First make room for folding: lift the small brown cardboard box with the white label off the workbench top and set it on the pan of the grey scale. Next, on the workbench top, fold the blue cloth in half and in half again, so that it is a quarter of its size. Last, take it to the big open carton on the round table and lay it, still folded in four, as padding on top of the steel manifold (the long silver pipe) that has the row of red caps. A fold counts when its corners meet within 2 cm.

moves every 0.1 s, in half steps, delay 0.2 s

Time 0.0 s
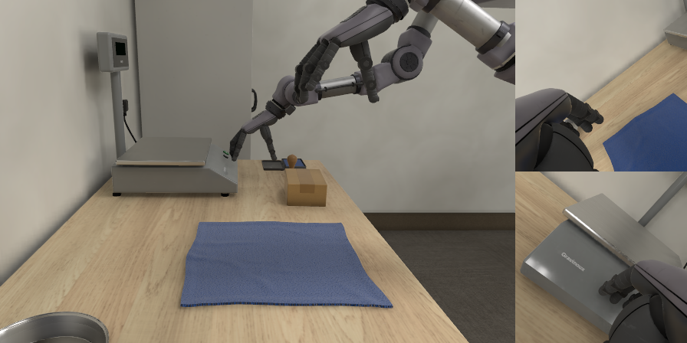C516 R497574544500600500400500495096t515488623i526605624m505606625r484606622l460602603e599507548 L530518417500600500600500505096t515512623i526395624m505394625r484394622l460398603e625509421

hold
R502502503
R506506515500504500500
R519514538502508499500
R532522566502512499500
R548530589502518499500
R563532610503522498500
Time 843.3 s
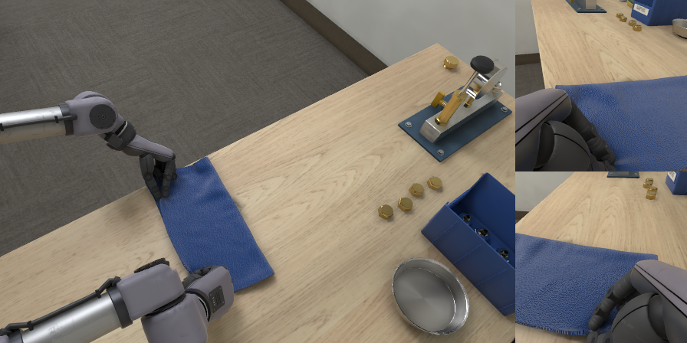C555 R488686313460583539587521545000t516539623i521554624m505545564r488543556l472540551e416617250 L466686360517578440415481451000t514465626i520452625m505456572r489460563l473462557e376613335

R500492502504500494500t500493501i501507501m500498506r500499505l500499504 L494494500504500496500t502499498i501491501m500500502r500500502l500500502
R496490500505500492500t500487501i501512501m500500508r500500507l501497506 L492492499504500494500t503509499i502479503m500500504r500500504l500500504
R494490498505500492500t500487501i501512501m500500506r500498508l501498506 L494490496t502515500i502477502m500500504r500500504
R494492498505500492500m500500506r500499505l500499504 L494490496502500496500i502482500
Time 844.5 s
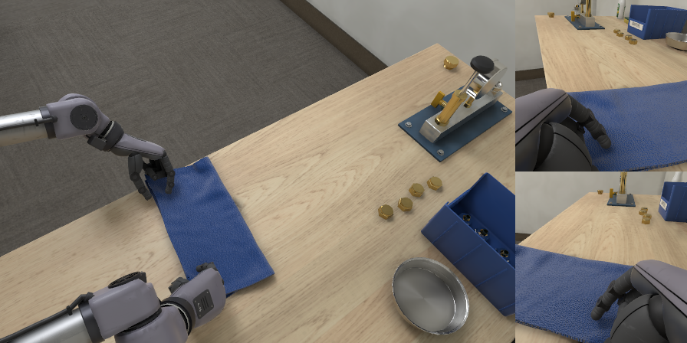C555 R486683312473584547589502546015t515525624i522568626m505544574r489540566l473538560e408618245 L463683359524579444413492451015t515475625i522432625m505456574r489460566l473462559e369616330

L500500500
hold
hold
R493506511502500498500
R487510519502500496500
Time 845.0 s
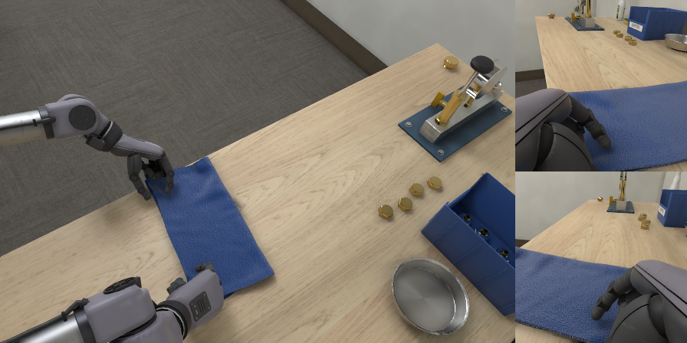C555 R486683312476584549589498546015t515525624i522568626m505544574r489540566l473538560e407618244 L463683359525579444413492451015t515475625i522432625m505456574r489460566l473462559e368616330

R487512517
R494510506
R500508498
R500506500502500500500
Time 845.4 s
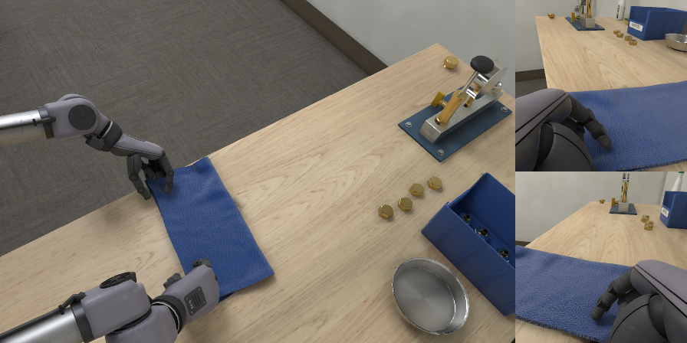C555 R484685315477584550589497546015t515525624i522568626m505544574r489540566l473538560e405618246 L463683360525579444413492451015t515475625i522432625m505456574r489460566l473462559e368616330

hold
hold
hold
R502502500502500496500t500504500i500496500
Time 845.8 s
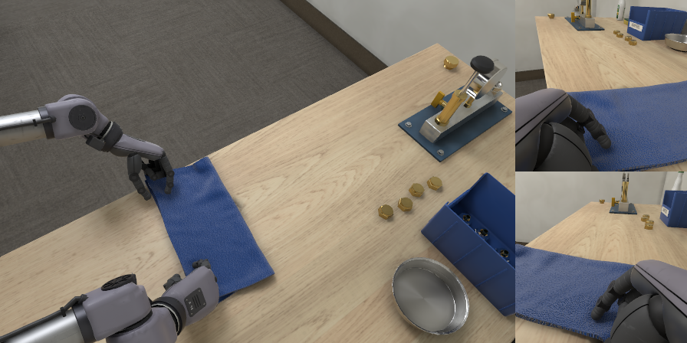C555 R484686315477583551589496546015t515525624i522568626m505544574r489540566l473538560e406618246 L463683359525579444413492451015t515475625i522432625m505456574r489460566l473462559e368616330

R502502500502502494500t500506500i500494500
R502502500502502496500i500494500
R504502502502500498500t499505500i499494500
R504502504502498498500t499504500i499493500
R504502504502500498500t499504500i499493499
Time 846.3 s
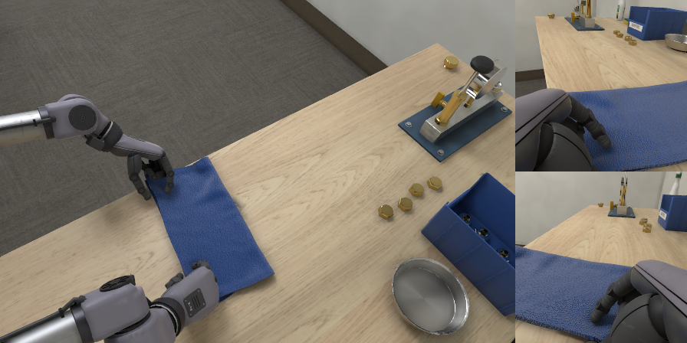C555 R485686315480583552589493545008t515530624i522563626m505544574r489540566l473538560e405618245 L463683359525579444413492451015t515475625i522432625m505456574r489460566l473462559e368616330

R504502502502500498500t499505500i499492499
R504502502502500498500t499505500i499493500
R504502502t499505500
R504502504502500498500t499506500i499494499
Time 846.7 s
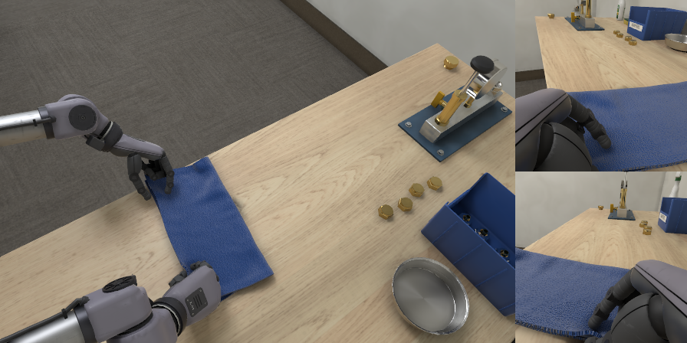C555 R486686315481583553589491545001t516534625i521556626m505544574r489540566l473538560e406618245 L463683359525579444413492451015t515475625i522432625m505456574r489460566l473462559e368616330

Rt499507499i499494498
R502502502500500498500t499508499
Ri500497499
Rt499510497i499493498m500500499r500500499l500500499
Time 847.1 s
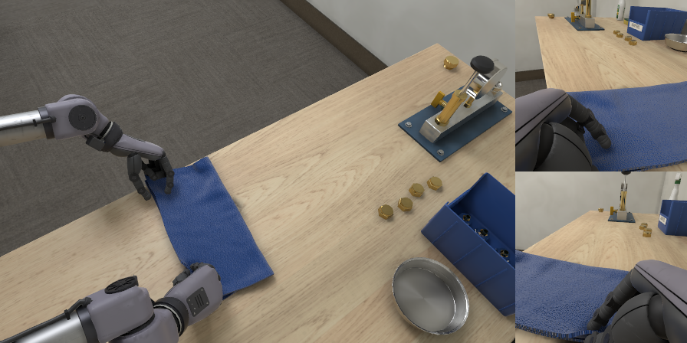C555 R487686316482582554589490545000t516536626i521552626m505544574r489540566l473538560e407618245 L463683359525579444413492451015t515475625i522432625m505456574r489460566l473462559e368616330

Rt500514495i499488495m500500497r500500497l500500497
Rt501516494i499485494
Rm500500497r500500497
Rm500500497r500500497l500500498
R500500500m500500497l500500498
R500496500502500498500m500500497r500500497l500500498
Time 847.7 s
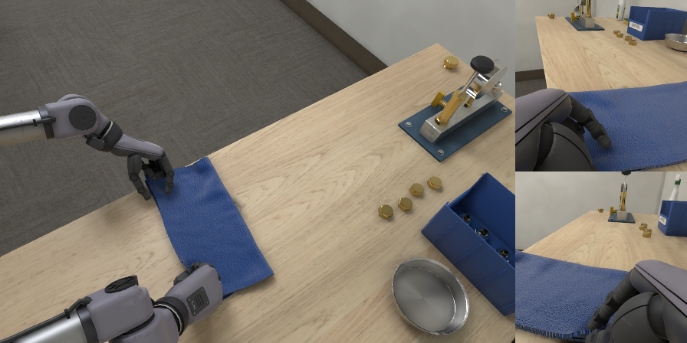C555 R487686316482583554589490545000t516539625i521552626m505544571r489540563l473538557e407618245 L463683359525579444413492451015t515475625i522432625m505456574r489460566l473462559e368616330

R500488500504500496500t501515495m500500497l500500498
R502480500504500494500t500511496i499489496m500500497r500501497l500501498
R504472502506500494500t500508497i499492497m500500497l500501498
R504466504507500491500r500501499
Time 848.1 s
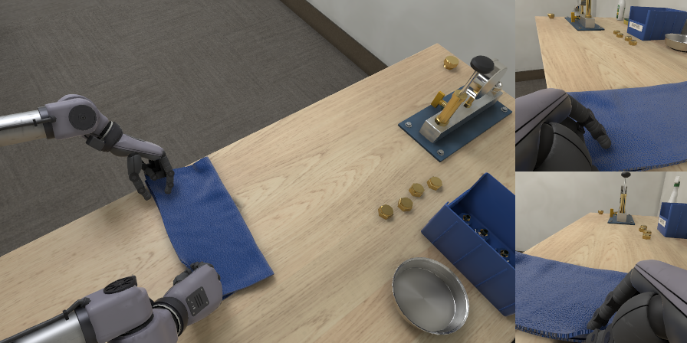C555 R487685316483582554588488545000t515539625i521552626m505544567r489540559l473538555e406618245 L463683359525579444413492451015t515475625i522432625m505456574r489460566l473462559e368616330

R506462506507500489500t501508498m500501500r500501501l500501500
R509460507507500489500m500500501r500500501
R509460507507500491500m500500502r500500501
R508468505
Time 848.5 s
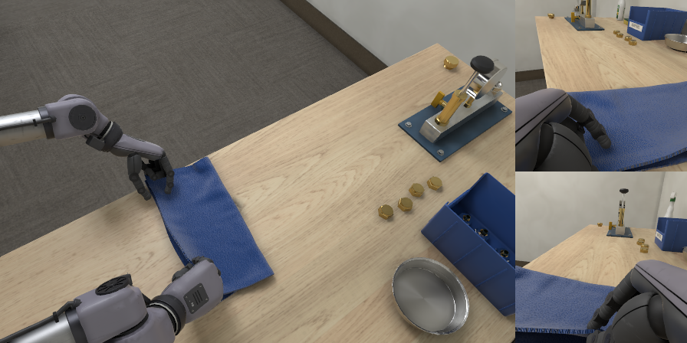C555 R488678316488581558588481544000t515539625i521552626m505544565r488542558l473539553e404618244 L463683359525579444413492451015t515475625i522432625m505456574r489460566l473462559e368616330

R506478504502500498500
R504488504
hold
hold
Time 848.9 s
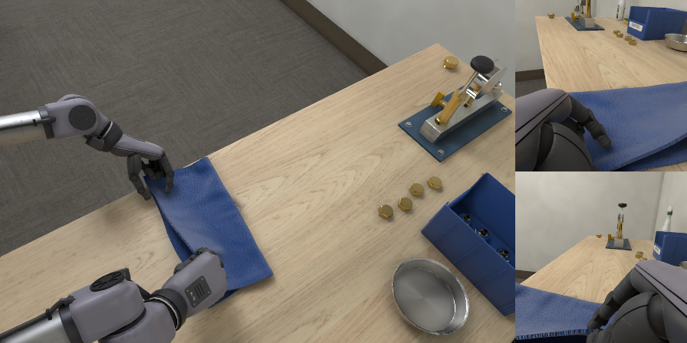C555 R490672318492579560587476544000t515539625i521552626m505544567r488542559l472539553e403618244 L463683359525579444413492451015t515475625i522432625m505456574r489460566l473462559e368616330

Rl500500501
L500500500502500498500
L502500494505500490500
L505498486508500477500
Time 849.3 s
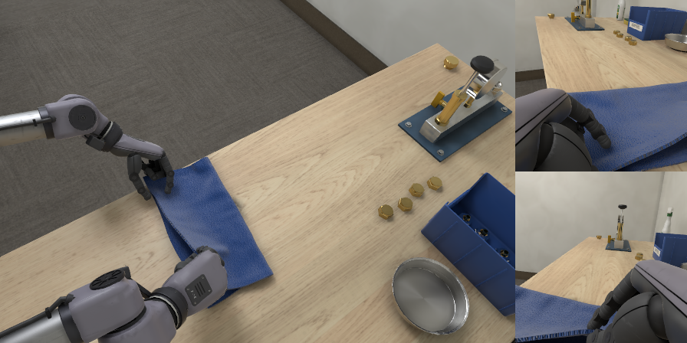C555 R490671318492579560587475544000t515539625i521552626m505544567r488542559l473539554e403618244 L463683359525579444413492451015t515475625i522432625m505456574r489460566l473462559e368616330

L504498480512500471500
L506498477512502469500
L512500471512502467500
L519502466513500465500
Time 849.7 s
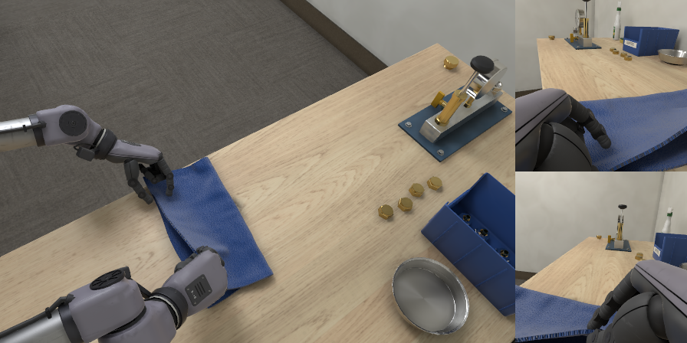C555 R490671318492579560587476544000t515539625i521552626m505544567r488542559l473539554e403618244 L464683357537578449413509451015t515475625i522432625m505456574r489460566l473462559e365617328

L523504466513500467500
L524504476512500471500
L526502494509500481500
L525500508503500490500
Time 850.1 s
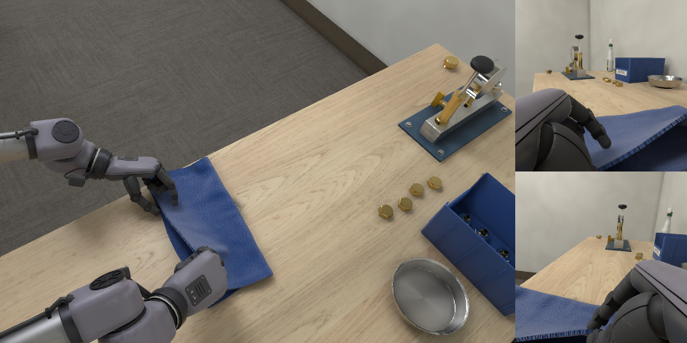C555 R490671318492579560587476544000t515539625i521552626m505544567r488542559l473539554e403618244 L469683350554572456418533454015t515475625i522432625m505456574r489460566l473462559e362617326

L523498512502500496500
L519498515500500498500
L511498509
hold
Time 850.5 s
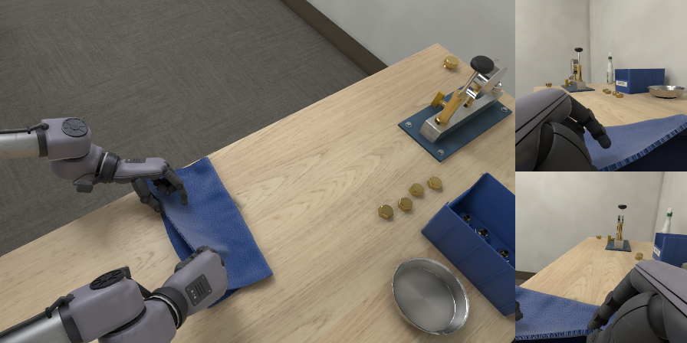C555 R490671318492579560587475544000t515539625i521552626m505544567r488542559l473539554e403618244 L474683352559569458420540455015t515475625i522432625m505456574r489460566l473462559e366617330

hold
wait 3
L502494504500500498500
L503488508502498496500
L499484516504498494500
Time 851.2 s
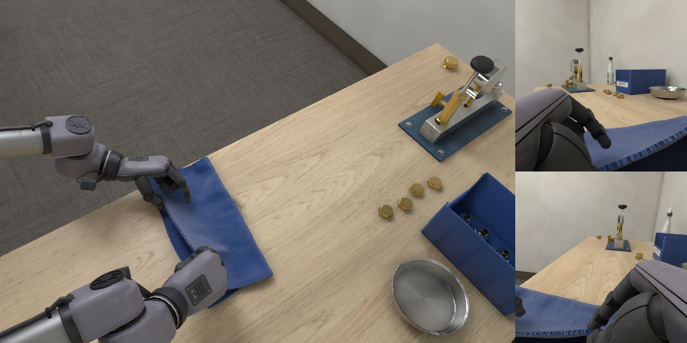C555 R490671318492579560587475544000t515539625i521552626m505544567r488542559l473539554e403618244 L475683353559569458420540454015t515475625i522432625m505456574r489460566l473462559e367616331

L492486523504500494500
L484490531503500492500
L481492534503500490500
L477496534503500492500
